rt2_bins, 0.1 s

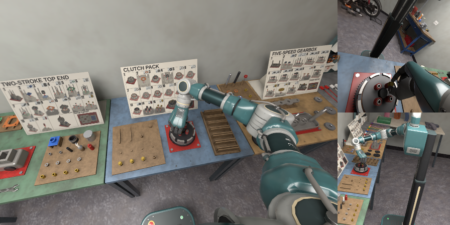R 467 -142 903, 0 -1 -100, -84 54 -1, 3, tips 15 34 124, 16 61 125, 7 44 74, -10 40 66, -22 39 59. Base. Head -11 53. Camera 127 -18 1527, 59 -11 -80, -19 -98 0

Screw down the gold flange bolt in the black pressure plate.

0 128 128 128 129 127 96 255 128 126 128 128 127 128 128 128 128 128 128 128 128 128 128 128 128 128 128 128
